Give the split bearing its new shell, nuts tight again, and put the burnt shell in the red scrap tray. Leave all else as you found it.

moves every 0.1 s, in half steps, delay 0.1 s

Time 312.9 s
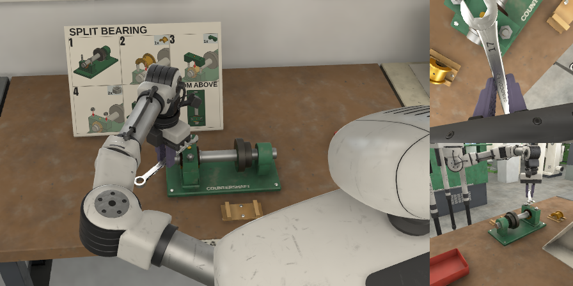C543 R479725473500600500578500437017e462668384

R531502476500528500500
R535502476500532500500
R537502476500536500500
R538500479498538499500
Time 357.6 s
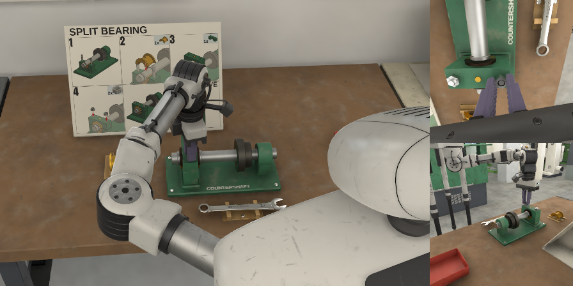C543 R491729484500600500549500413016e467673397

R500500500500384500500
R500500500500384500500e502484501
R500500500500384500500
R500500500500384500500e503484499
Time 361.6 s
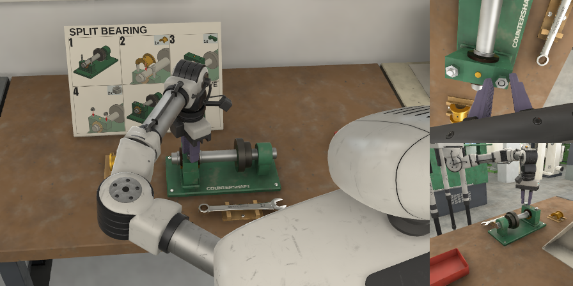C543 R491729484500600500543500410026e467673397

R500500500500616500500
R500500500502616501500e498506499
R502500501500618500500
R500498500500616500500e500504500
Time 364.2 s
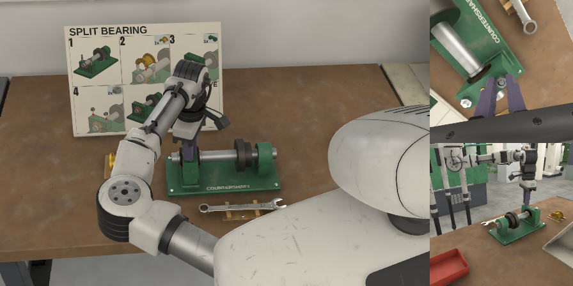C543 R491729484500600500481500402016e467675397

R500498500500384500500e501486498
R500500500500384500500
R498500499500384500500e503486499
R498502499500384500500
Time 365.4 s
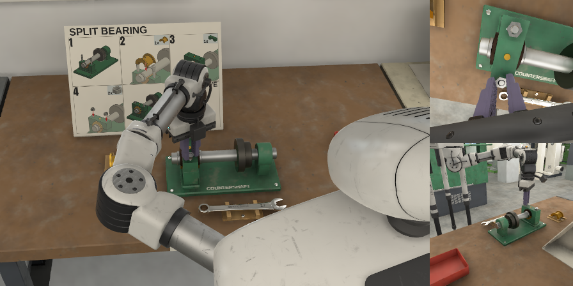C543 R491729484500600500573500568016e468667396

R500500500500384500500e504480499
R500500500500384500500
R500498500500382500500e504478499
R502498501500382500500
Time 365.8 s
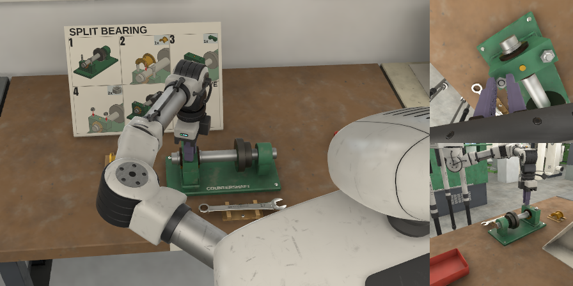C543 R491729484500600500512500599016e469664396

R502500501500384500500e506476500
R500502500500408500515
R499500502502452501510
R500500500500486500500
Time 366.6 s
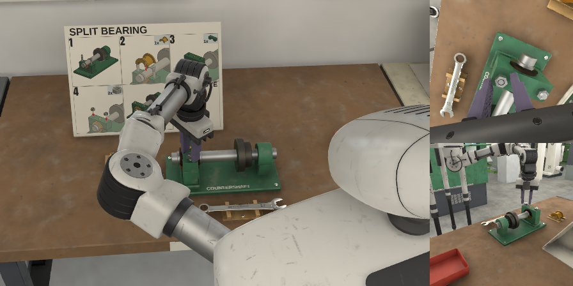C543 R491728484500600500435500576026e470660397

R500500500500566500500e496510499
R500500500500602500500
R500500500500614500500e494518498
R500500500500616500500
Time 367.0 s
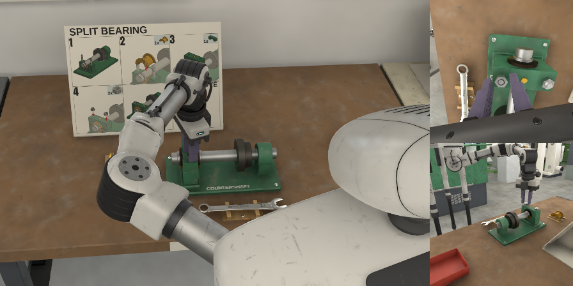C543 R491728484500600500468500595026e469662397

R498500499500616500500e496516499
R498500499500616500500
R498500499500616500500e496514501
R500502500500616500500
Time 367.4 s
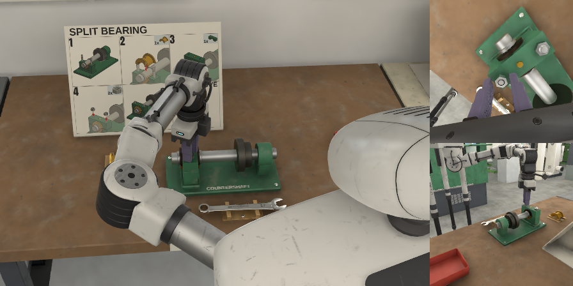C543 R491728484500600500546500589026e468666396

R502500501500616500500e497514501
R500502500500616500500
R500500500500616500500e499512502
R500500500500616500500
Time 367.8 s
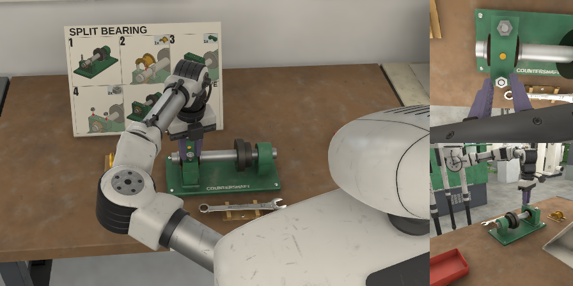C543 R491729484500600500598500518026e467670396

R500500500499616502500e499508502
R500500500500616500500
R500500500500616500500e499508502
R500500500500616500500
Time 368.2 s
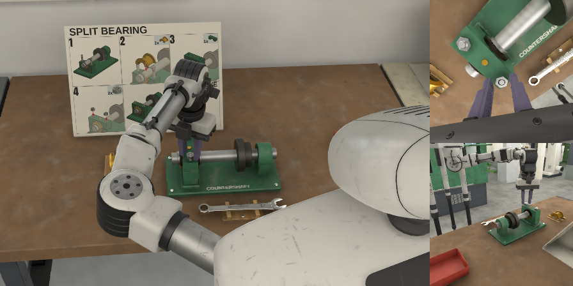C543 R491729484500600500581500442026e467673397

R500500500500616500500e499506502
R500500500500616500500
R500500500500616500500e500508500
R500500500500618500500
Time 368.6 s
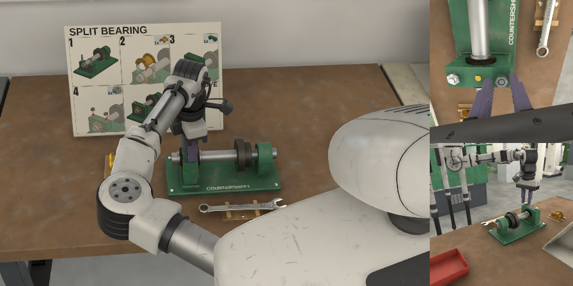C543 R491728484500600500514500401026e467674397

R500498500500616500500e500506500
R500498500500616500500
R501502498502616501500e498504499
R500502500500616500500
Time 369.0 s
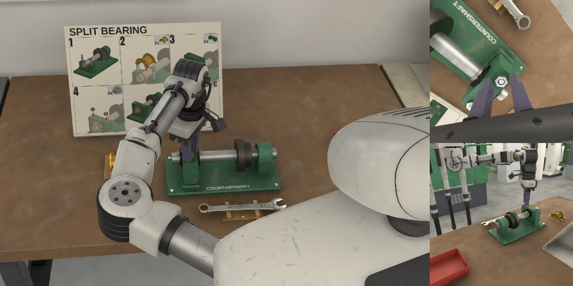C543 R491728484500600500447500415026e467676397

R498500499500616500500e498504499
R500500500500592500500
R500500500500550500500
hold
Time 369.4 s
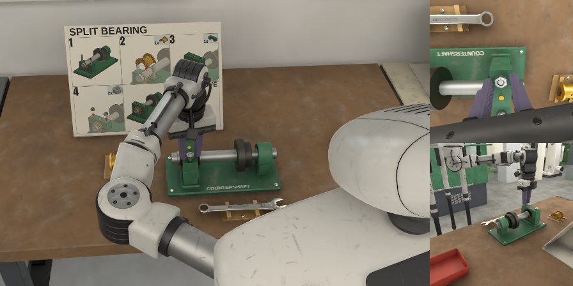C543 R491728484500600500403500475026e466677397

hold
hold
R500502500
R500506500500500500474
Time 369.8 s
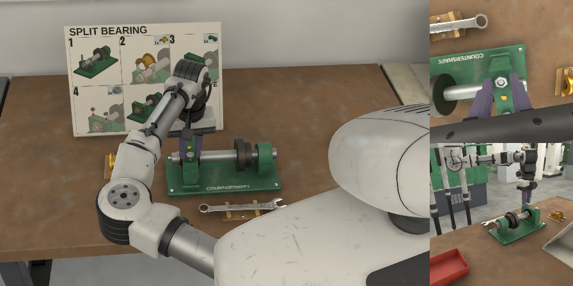C543 R491728484500600500402500482026e466677397

hold
hold
hold
hold
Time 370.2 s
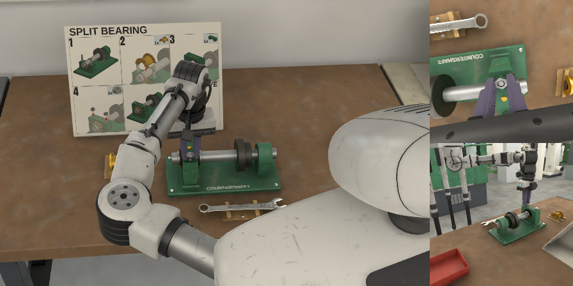C543 R491729484500600500402500482017e466678397

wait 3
R500498500
hold
R500496500
R500496500
hold
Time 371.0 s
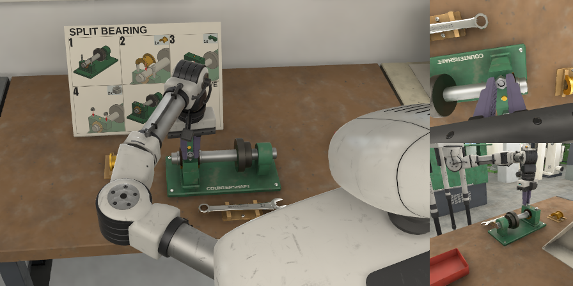C543 R491729484500600500402500482016e466678397

hold
hold
R501494498
R501488498
R500484500
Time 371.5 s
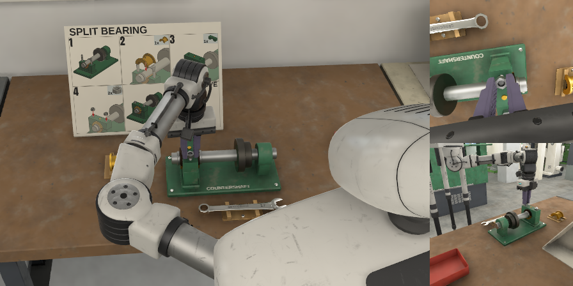C543 R491728484500600500402500482016e466677397

R498484499
R492484493500494500500
R482484486500488500500
R472488476500484500500e488490471
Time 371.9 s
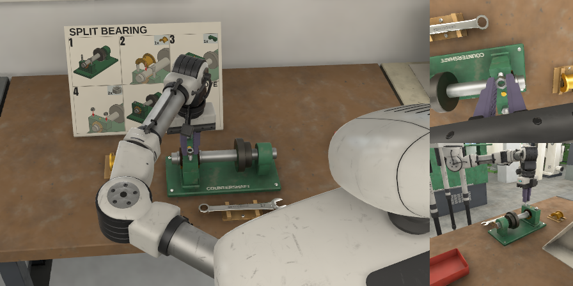C543 R490725483500600500402500479016e466676396

R466496470500480500500
R456512461500476500500
R450524452500472500500e477510442
R443540444500470500500
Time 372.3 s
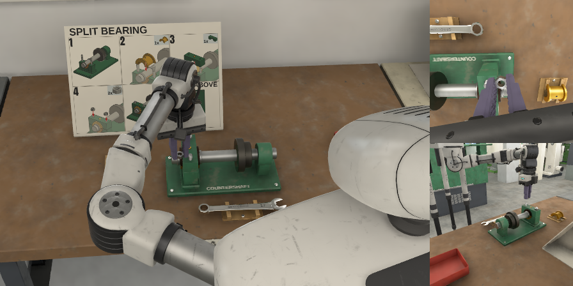C543 R484724477500600500405500467016e463675390

R441550441500468500500
R446560445500470500500e482528438
R452562453500476500500
R458568461500484500500
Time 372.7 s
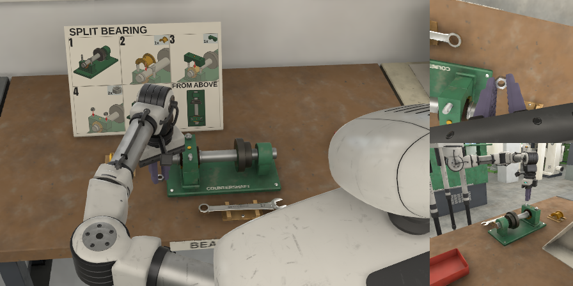C543 R473734466500600500415500448016e459680377

R466570468500488500500
R474568477500492500500e497530476
R483556486500494500500
R492542493
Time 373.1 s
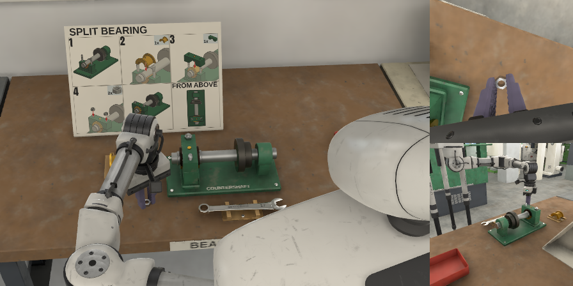C543 R465749459500600500420500440016e457688369

R497532497
R498520499
R500516500
R500512500
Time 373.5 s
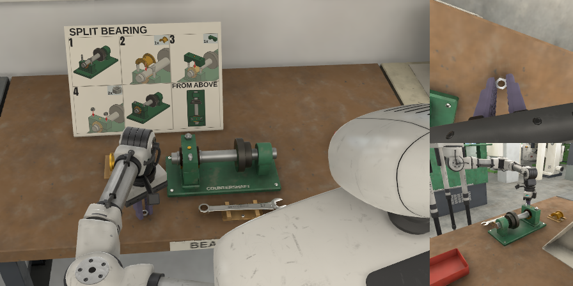C543 R464754458500600500421500439016e457690368

R500508500
hold
hold
hold
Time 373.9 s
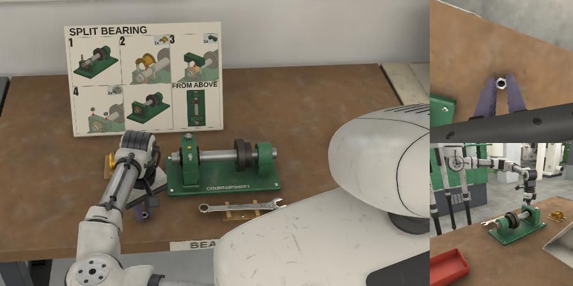C543 R464756458500600500421500439016e458691368

R500500500500500500515
R500500500500500500512
hold
hold
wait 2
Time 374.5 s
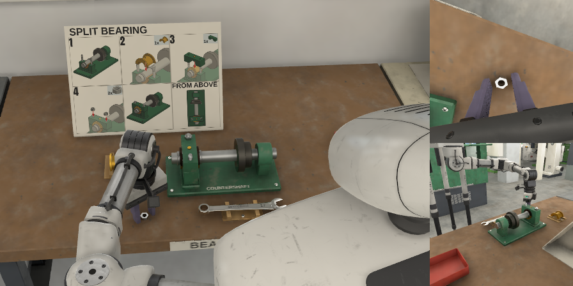C543 R464756458500600500421500439028e458691368

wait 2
R502486501
R501468503
R503446509
R507434517e500462519
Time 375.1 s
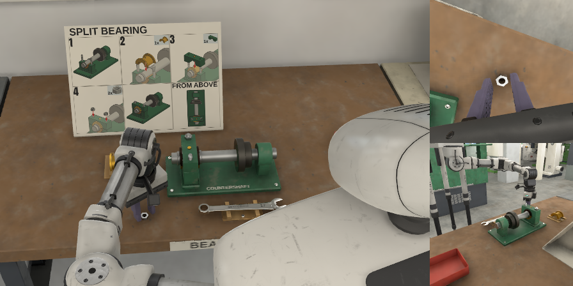C543 R465752459500600500421500439028e457689369

R512426527
R517426533500498500500
R521430538
R524438543
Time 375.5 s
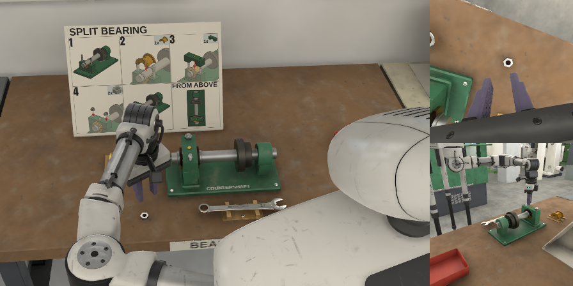C543 R467739463500600500421500439028e458683373

R531452554500498500500e516470560
R537464562
R545472575500498500500
R551476584500498500500
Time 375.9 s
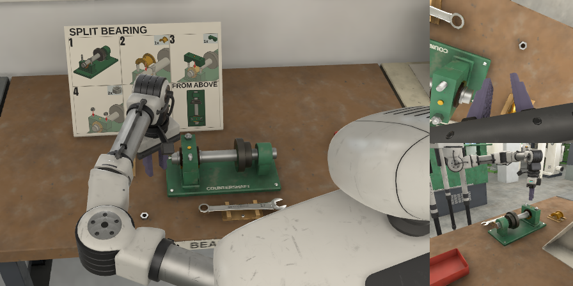C543 R473729474500600500422500438028e461677384

R552480586e541484587
R548484580
R541488570
R532494559502498501500
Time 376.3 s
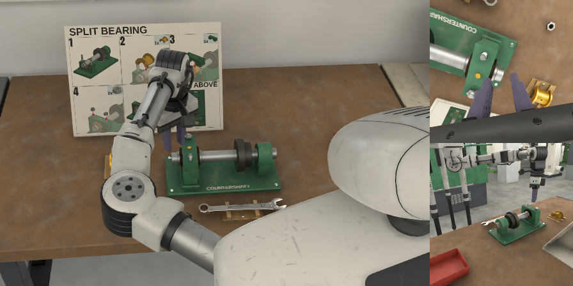C543 R484724492500600500422500437028e471675405

R523504545
R519510533500500500503
R514514523500500500500
R510516516
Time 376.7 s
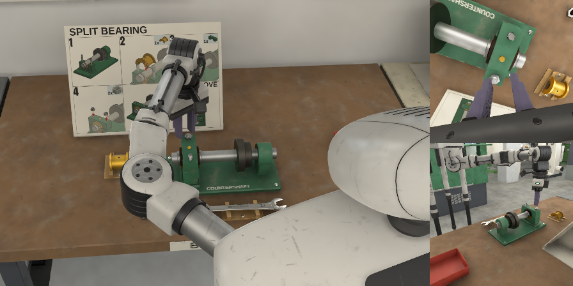C543 R489725501500600500423500437028e476676412

R503512509
R503504503500500500496
R500500500
hold
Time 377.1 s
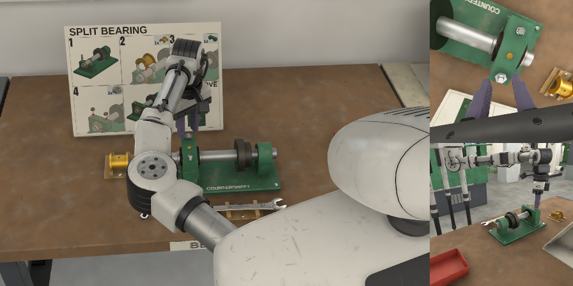C543 R489727502500600500423500436031e477677413

R500500500500500500506
R500500500
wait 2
R500504500
R500508500e497496497
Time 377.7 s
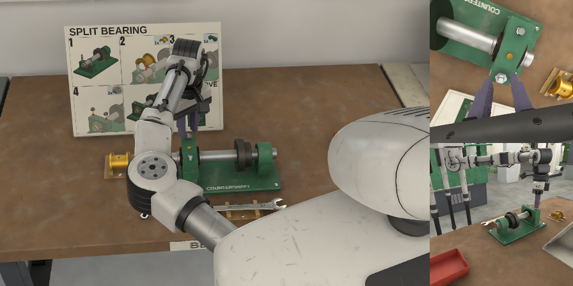C543 R489727502500600500423500436027e477677413

R500512500
R500514500
R500516500
R499512502
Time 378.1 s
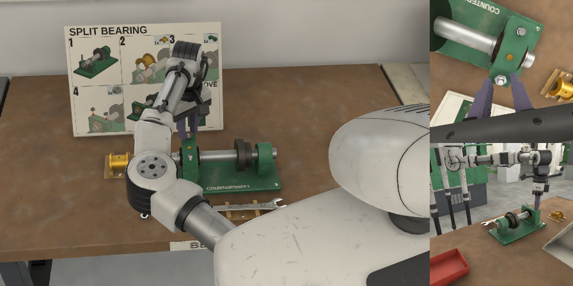C543 R489729502500600500423500436027e477677413

R500506500
hold
hold
hold
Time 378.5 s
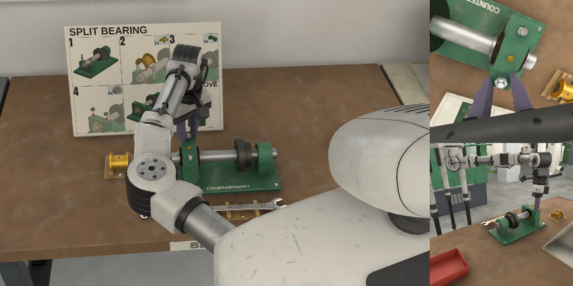C543 R489731502500600500423500436027e476678413

R500500500500500500473
hold
hold
hold
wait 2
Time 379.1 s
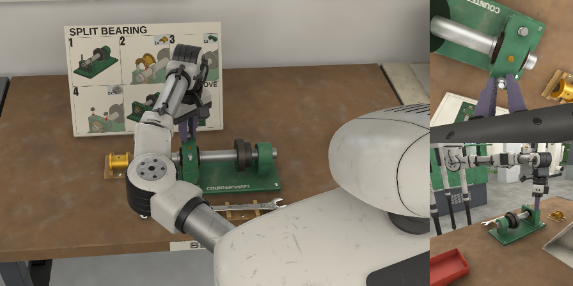C543 R489731502500600500423500436016e476678413

R500500500500476500500
R500500500500434500500
R500500500500400500500e501494498
R500500500500388500500
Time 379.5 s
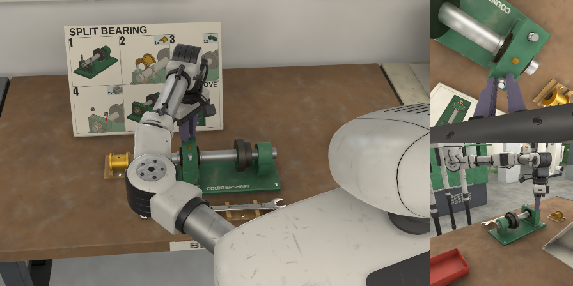C543 R489731502500600500444500417016e476678413

R500500500500386500500
R500500500500384500500e500494500
R502500501500384500500
R501500503500384500500
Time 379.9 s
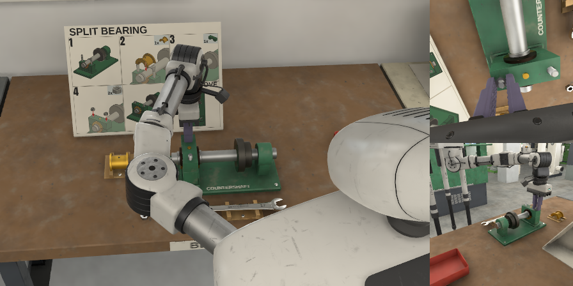C543 R489731502500600500520500402016e476677413

R501500503500384500500e501494503
R501500503500384500500
R501500503500386500500e502490501
R499498502500386500500
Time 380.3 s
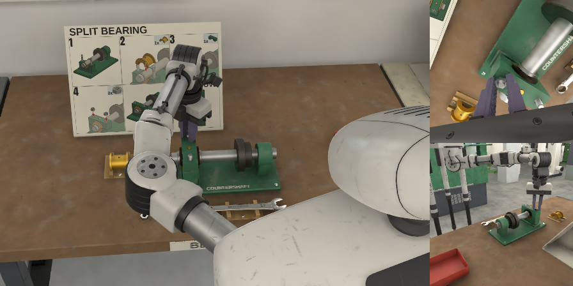C543 R489731502500600500584500446016e476676413

R499498502500384500500e502492501
R499500502500384500500
R499500502500384500500e503490505
R501500503500384500500
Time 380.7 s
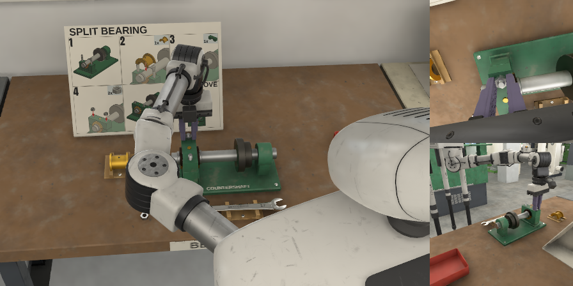C543 R490731502500600500597500523016e476675412

R499500502500384500500
R499500502500386500500e502492501
R499500502500386500500
R499500502500384500500e502488501
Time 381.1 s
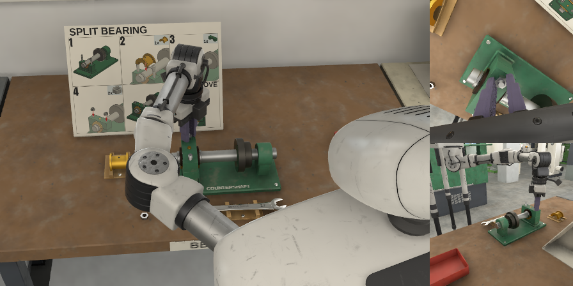C543 R490730502500600500543500590016e477673413

R497498501500384500500
R497498501500384500500e502488501
R497498501500384500500
R498498499500384500500e502488501
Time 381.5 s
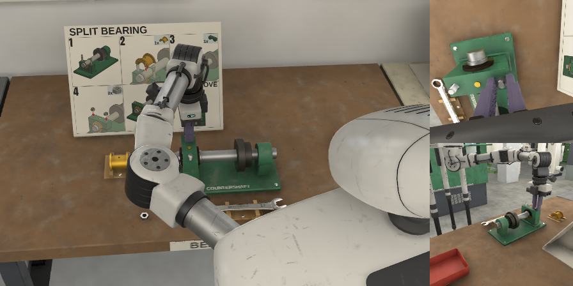C543 R490730502500600500474500597016e477672413

R498498499500408500515
R498498499500452500510
R498498499500486500500
hold
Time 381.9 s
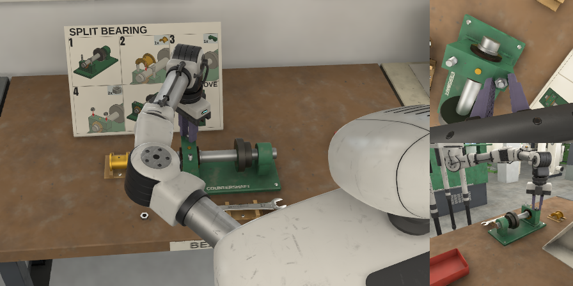C543 R490730502500600500430500571029e477671412

R500500500500524500500
R500500500500568500500
R500500500500602500500e500506500
R500502500500614500500
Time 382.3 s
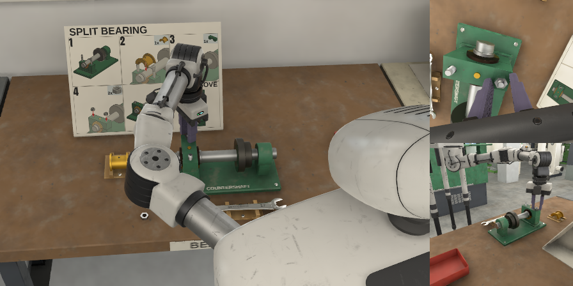C543 R489730502501600500453500588026e477672412

R500500500499616502500e499504502
R502500501500616500500
R502500501500616500500e500504500
R501502498500616500500
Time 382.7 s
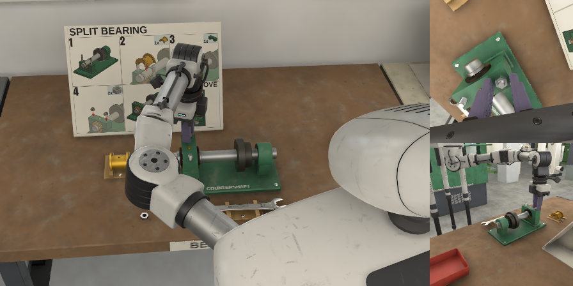C543 R490730502500600500540500592026e477673413

R500500500500616500500e500504500
R500500500500616500500
R500500500500616500500e500504500
R498500499500616500500
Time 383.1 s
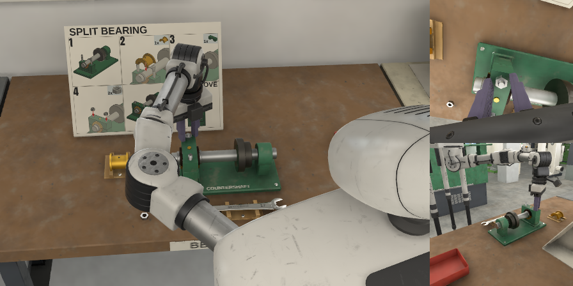C543 R490730502500600500594500534026e476675413

R498498499500616500500e500502500
R500500500500616500500
R501500503500616500500e501502503
R501502503500616500500
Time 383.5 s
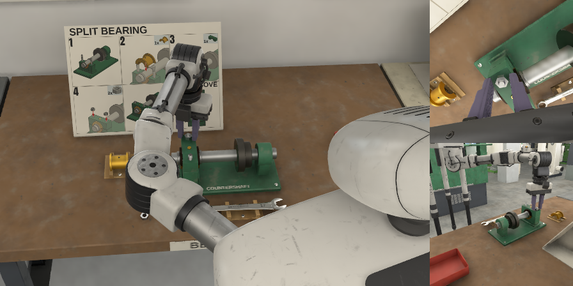C543 R489730502500600500594499465026e476675413

R500500500502616501500
R501502498502616501500e497504497
R499500497500616500500
R500500500499616502500
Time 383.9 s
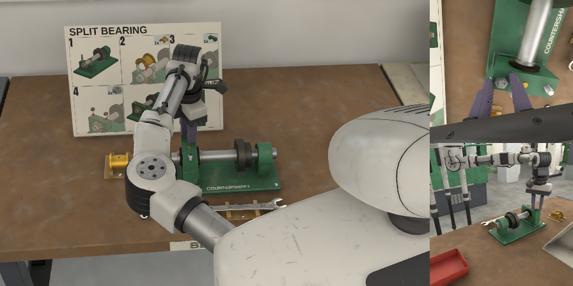C543 R489730502500600500531500405026e476677413

R500500500500616500500e500502500
R501500503500618500500
R499498502500616500500
R500500500500616500500e500502500
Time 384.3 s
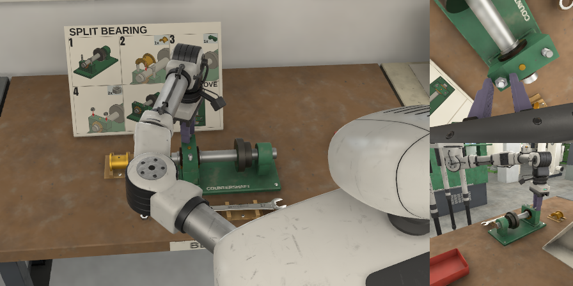C543 R490730502500600500461500408026e476677413

R498500499500616500500
R500500500500616500500e499498497
R502500501500592500500
R500500500500550500500
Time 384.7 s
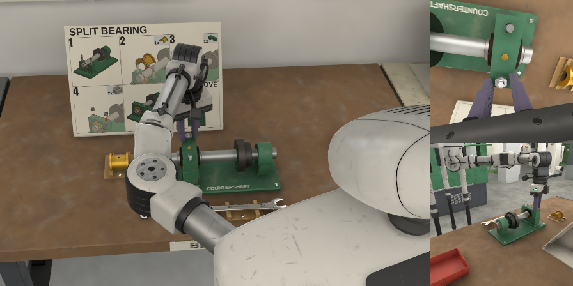C543 R490730502500600500405500469026e476678413

hold
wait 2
R500500500500500500474
hold
hold
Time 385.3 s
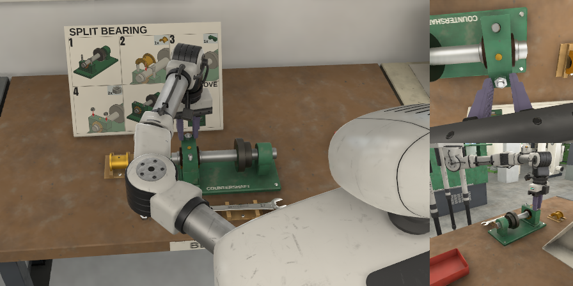C543 R489730502500600500403500475026e476678413

hold
hold
hold
R500500500500492500500
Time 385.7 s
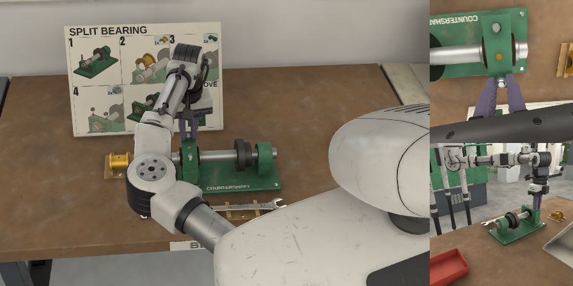C543 R490730502500600500403500475016e476678413

R500500500500454500500
R500500500500414500500e501496498
R500500500500390500500
R500500500500384500500e501494498
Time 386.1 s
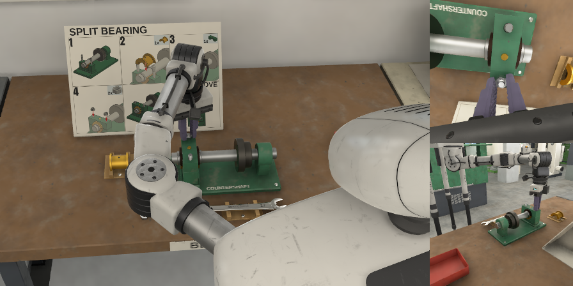C543 R490730502500600500420500440016e477678413

R500500500500384500500
R500500500500384500500e499494497
R500500500500384500500
R500500500500384500500e500494500
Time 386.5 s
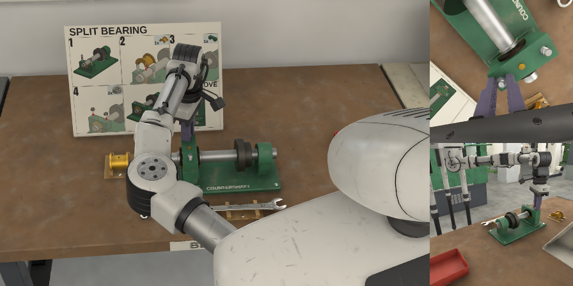C543 R489730502500600500477500403016e476677413

R500500500500384500500
R500500500500384500500e500494500
R500500500500384500500
R500500500500384500500e500492500
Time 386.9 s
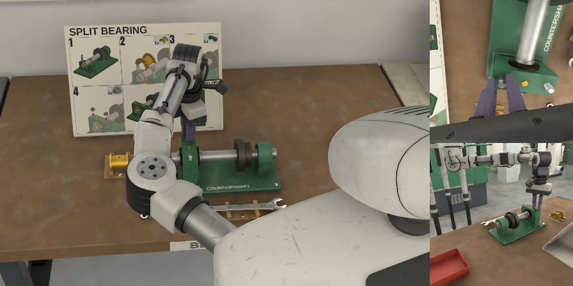C543 R489730502500600500563500422016e476676413

R500500500500384500500
R499500502500384500500e502492501
R499500502500384500500
R499500502500382500500e502492501
